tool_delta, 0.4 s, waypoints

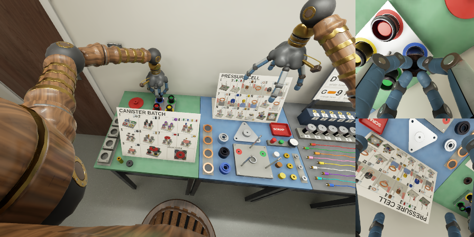R 424 483 540, 0 100 0, -95 0 31, 195, tips 0 -110 179, 109 0 179, 0 109 179, -109 0 179. L -131 772 748, 0 100 0, -100 0 4, 20, tips 0 20 179, 20 1 179, 0 -19 179, -20 0 179. Base. Camera 1720, 0 82 57, 100 0 0

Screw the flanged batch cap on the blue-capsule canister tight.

R499500501t500500500i500500500m500500500r500500500 L501500505500500588507t500502501i502501501m501496502r497499502 B500501500
